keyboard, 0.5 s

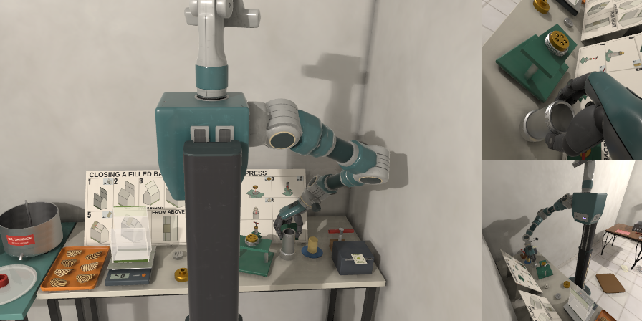R 192 830 1298, 1 100 1, -100 1 10, 42, tips 15 15 124, 24 72 125, 6 72 125, -10 40 65, -21 39 59. Base. Camera 1688, 1 38 93, 100 -2 0

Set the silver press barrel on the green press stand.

> a3 r30 q1 x16 thumb 0 8 -3 index -1 -7 -2 middle 0 -6 -2 ring 0 0 -5 little 0 1 -3
